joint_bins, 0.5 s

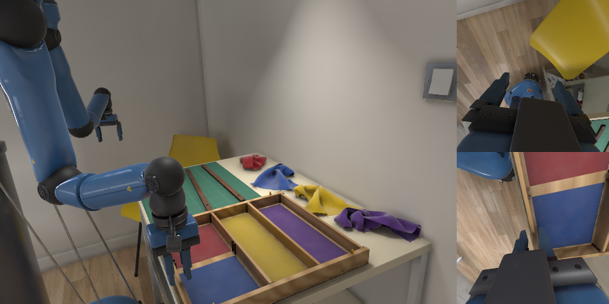R joints 50 -3 110 0 -107 -140, 295 -474 850, 1 0 -100, 100 0 1, 24. L joints 69 18 95 0 -112 -1, 245 639 905, 0 1 -100, 92 -39 0, 94. Torso joints 713. Base. Camera 195 -1021 1286, 37 88 -31, 91 -41 -7

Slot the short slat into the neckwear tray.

101 117 156 128 111 155 66 128 128 128 128 128 128 255 128 128 128 128
